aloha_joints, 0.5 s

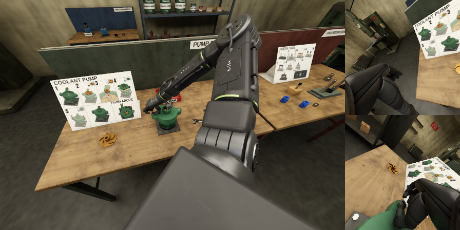R joints -26 117 -14 113 -6 9 95, 441 -369 119, 7 3 -100, 81 59 7, 15, tips 14 20 91, 14 58 91, 6 37 61, -8 34 54, -18 33 49. L joints 104 37 -90 105 68 -81 69, 559 102 305, 0 0 -100, -100 0 0, 81, tips 13 10 103, 18 -89 104, 3 -90 105, -11 -90 102, -24 -88 86. Torso joints 749. Base. Head -56 48. Camera 98 -67 598, 38 -56 -74, -83 -56 0
[1.811, 0.652, -1.577, 1.827, 1.192, -1.413, 1.206, 1.00, 0.013, 0.010, 0.103, 0.018, -0.089, 0.104, 0.003, -0.090, 0.105, -0.011, -0.090, 0.102, -0.024, -0.088, 0.086, -0.455, 2.046, -0.239, 1.971, -0.096, 0.163, 1.665, 0.19, 0.014, 0.020, 0.091, 0.014, 0.058, 0.091, 0.006, 0.037, 0.061, -0.008, 0.034, 0.054, -0.018, 0.033, 0.049, 0.749, 0.000, 0.000, 0.000, -0.970, 0.830]

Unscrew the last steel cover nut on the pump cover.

[1.811, 0.651, -1.577, 1.827, 1.191, -1.413, 1.206, 1.00, 0.013, 0.010, 0.103, 0.018, -0.089, 0.104, 0.003, -0.090, 0.105, -0.011, -0.090, 0.102, -0.024, -0.088, 0.086, -0.579, 2.077, -0.061, 2.275, 0.456, -0.855, 2.197, 0.18, 0.014, 0.021, 0.090, 0.015, 0.058, 0.091, 0.006, 0.037, 0.062, -0.009, 0.034, 0.055, -0.018, 0.033, 0.050, 0.750, 0.000, 0.000, 0.000, -0.969, 0.830]
